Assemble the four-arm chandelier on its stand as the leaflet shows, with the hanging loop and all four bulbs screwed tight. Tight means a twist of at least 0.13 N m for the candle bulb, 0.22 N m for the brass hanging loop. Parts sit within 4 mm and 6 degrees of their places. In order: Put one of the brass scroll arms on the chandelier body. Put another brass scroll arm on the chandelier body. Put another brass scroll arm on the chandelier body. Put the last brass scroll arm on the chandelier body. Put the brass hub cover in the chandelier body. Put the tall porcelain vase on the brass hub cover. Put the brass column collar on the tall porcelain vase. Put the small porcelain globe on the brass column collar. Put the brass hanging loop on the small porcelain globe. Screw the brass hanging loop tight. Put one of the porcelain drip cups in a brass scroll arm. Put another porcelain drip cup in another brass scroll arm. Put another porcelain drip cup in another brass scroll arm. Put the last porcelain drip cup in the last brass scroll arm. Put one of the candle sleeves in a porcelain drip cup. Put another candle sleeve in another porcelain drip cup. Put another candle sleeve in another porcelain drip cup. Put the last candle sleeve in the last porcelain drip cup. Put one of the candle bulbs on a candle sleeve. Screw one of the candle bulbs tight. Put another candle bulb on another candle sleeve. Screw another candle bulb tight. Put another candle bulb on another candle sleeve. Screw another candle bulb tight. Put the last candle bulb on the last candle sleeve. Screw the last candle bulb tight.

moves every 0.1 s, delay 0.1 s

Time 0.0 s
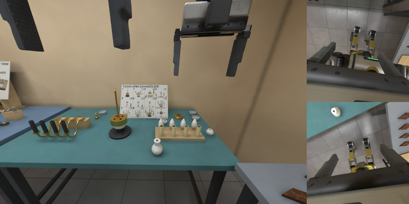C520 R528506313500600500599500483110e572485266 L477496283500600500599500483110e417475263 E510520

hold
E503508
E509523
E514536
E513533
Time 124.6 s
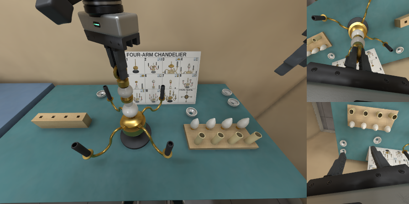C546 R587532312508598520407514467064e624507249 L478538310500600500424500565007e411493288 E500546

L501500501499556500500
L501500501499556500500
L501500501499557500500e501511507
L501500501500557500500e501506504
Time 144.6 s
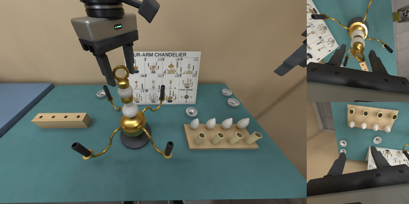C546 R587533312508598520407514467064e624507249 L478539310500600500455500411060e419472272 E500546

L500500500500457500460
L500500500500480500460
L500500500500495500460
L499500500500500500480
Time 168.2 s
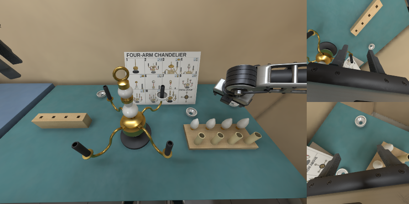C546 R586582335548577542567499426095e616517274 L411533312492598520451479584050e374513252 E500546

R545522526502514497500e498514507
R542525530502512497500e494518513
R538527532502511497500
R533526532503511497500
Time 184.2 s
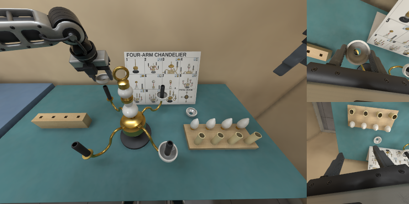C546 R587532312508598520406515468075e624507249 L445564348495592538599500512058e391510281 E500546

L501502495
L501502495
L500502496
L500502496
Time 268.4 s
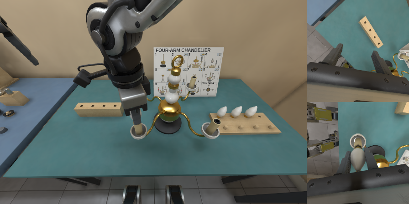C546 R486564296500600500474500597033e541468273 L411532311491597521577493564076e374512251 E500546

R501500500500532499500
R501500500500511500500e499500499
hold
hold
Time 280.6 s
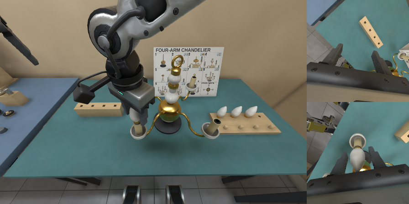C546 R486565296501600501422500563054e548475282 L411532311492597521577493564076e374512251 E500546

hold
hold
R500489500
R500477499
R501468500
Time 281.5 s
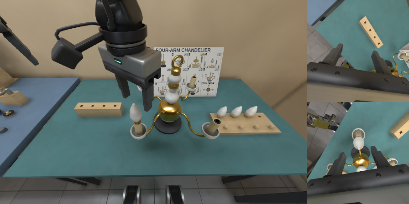C546 R490546297501600501419500559065e555471278 L411532311492597521577493564076e374512251 E500546

R549495518499481500500
R554501520499480500500
R555501520500480499500
R555502520500480499500e545517495
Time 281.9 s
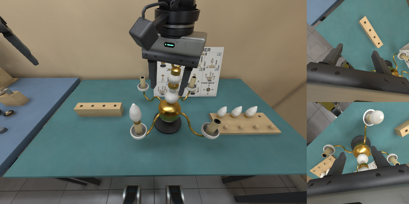C546 R512544305500600500406500534065e575475279 L411532311492597521577493564076e374512251 E500546

R554503520500479500500e543519493
R554507520500479500500e540522492
R553511520500480499500
R551516519500481499500
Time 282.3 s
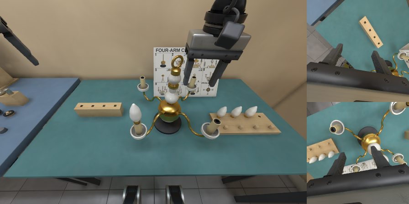C546 R536546314499600500400499503065e595484276 L411532311492597521577493564076e374512251 E500546

R550521518500481499500
R549526518500482499500
R546530517501483500500
R543535516501484500500e518523492
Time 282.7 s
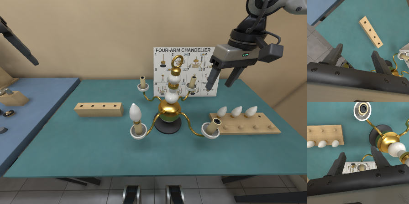C546 R558556322500600500403500475065e608496273 L411532311492597521577493564076e374512251 E500546

R540538515500485500500e515525495
R537540514500486500500e514528497
R535542513500486500500e511526498
R533541512501487499500e508521498
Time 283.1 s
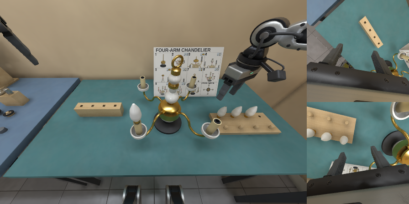C546 R575574329499600500411499454065e616508270 L411532311492597521577493564076e374512251 E500546

R529537511501489499500e507524499
R522528508500492500500e505518499
R514518505500495500500
R507508503
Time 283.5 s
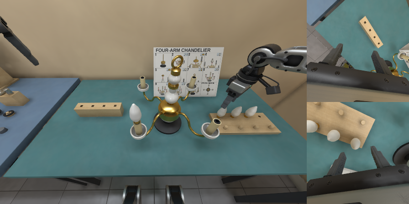C546 R586588333499600499419499441065e618517270 L411533311491597521577493564076e374512251 E500546

hold
hold
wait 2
R499508500500500500487
R499516500
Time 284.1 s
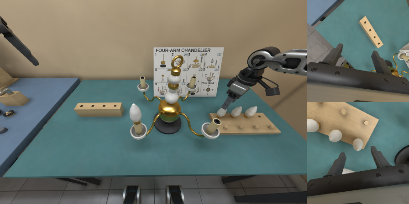C546 R588590333500600500420500440065e618518270 L411533311492597521577493564076e374512251 E500546

R500522500
R500526500
R500528499
R500526499
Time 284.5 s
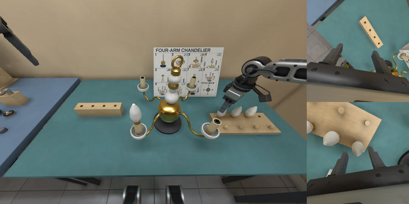C546 R587599333500600500420500440052e618521272 L411533311492597521577493564076e374512251 E500546

R500521500
R500515500
R500507500
R500502500
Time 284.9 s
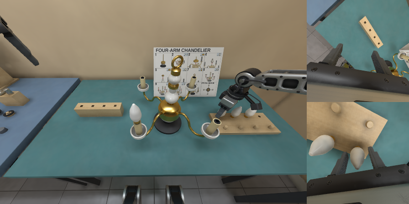C546 R587608333500600500420500440052e617525274 L411533311492597521577493564076e374512251 E500546

R500500500500499500500
R500500500500499500460
R499500501500500500460
R499500501500500500462
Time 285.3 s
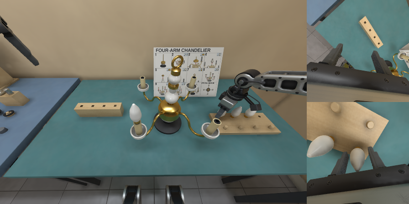C546 R587609333500600500420500440038e617525274 L411533311492597521577493564076e374512251 E500546

R500500500
hold
hold
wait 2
R499490500
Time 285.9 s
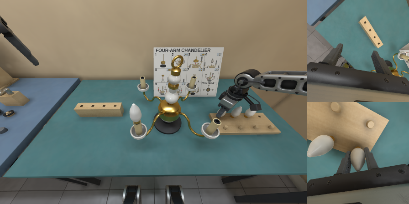C546 R587609333500600500420500440033e617525274 L411533311492597521577493564076e374512251 E500546

R499480500
R497469502500498500500e501487496
R493462505500495500500e498485500
R484459513500487500500e492484508
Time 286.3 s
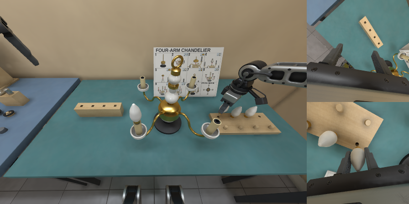C546 R586598334500600500422500438033e617522273 L411533311491597521577493564076e374512251 E500546

R475460520500479500500
R470461523500475500500
R468462524500475500500
R468462525500474500500
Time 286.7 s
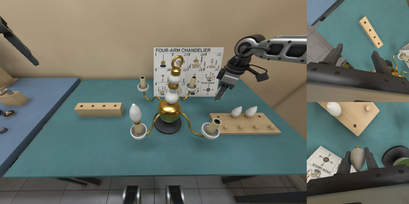C546 R575581342500600500445500416033e612515279 L411533311491597521577493564076e374512251 E500546

R468462525500474500500
R468463524500474500500
R468464524500474500500
R470468523501475500500
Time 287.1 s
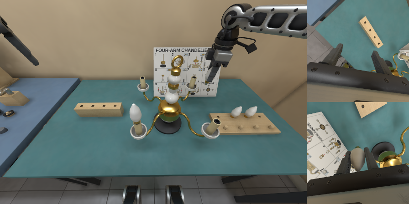C546 R561564353500600500482500402033e599509290 L411533311491597521577493564076e374512251 E500546

R473475521501478500500
R482492514500485500500
R491507507500492500500
R498509503
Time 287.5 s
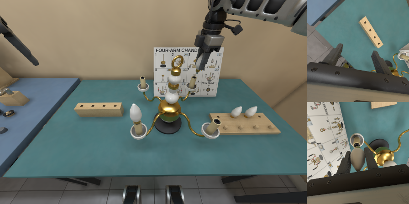C546 R551557361500600500510500401033e585507297 L411533311492597521577493564076e374512251 E500546

hold
hold
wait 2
R500501500
R499503500
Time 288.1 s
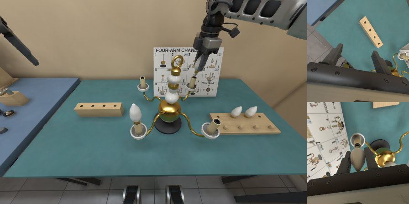C546 R551558361500600500512500401033e584508298 L411533311492597521577493564076e374512251 E500546

R499504501
R499503501
R499503500
R500504500
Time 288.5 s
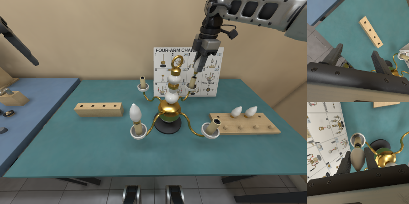C546 R550560362500600500511500401033e584508298 L411533311492597521577493564076e374512251 E500546

R501505500
R500505500
R500504500
R500504500
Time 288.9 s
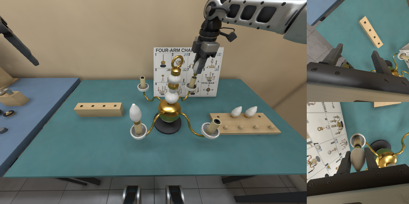C546 R550562361500600500511500401033e585509298 L411533311492597521577493564076e374512251 E500546

R500505500
R500505500
hold
hold
R500502500500508500500e499496499
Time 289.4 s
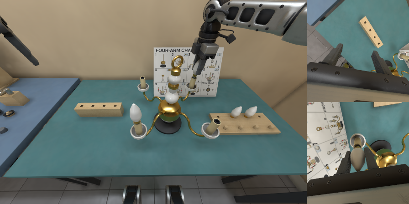C546 R550563362500600500511500401033e585510298 L411533311492597521577493564076e374512251 E500546

R500500500500519500500
R500500500500536500500
R500500500501550500500
R500500500501555500500
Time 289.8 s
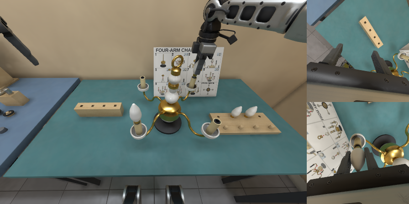C546 R550563361500600500481500402033e584508298 L411532311492598521577493564076e374512251 E500546

R500501500501556500500
R500501500501556500500
R500501500500556500500e496492499
R500501500500556500500
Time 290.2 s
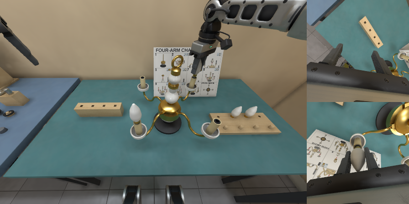C546 R550563361500600501414500449033e584507297 L411532311492597521577493564076e374512251 E500546

R500500500500556499500
R500501500500557500500
R500501500500557500500
R500500500500556500500
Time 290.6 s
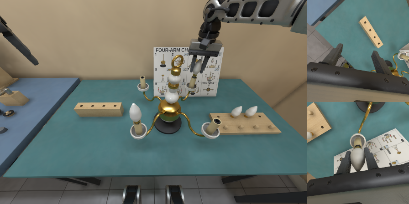C546 R550563361500600501405500532033e583504297 L411532311492597521577493564076e374512251 E500546

R500501500500556500500
R500501500500556500500
R500501500500556500500
R500501500500557500500
